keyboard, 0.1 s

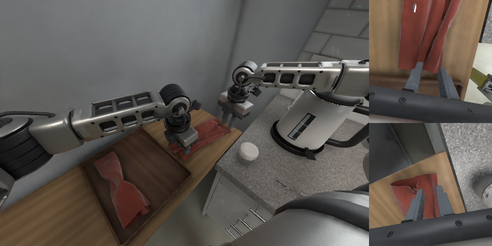R 174 394 391, -4 100 -3, 58 0 -82, 24. L -4 395 277, 9 99 8, 60 0 -80, 31. Base. Head -22 45. Camera 444, 0 71 71, 100 0 0

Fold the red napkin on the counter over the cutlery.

L> x5
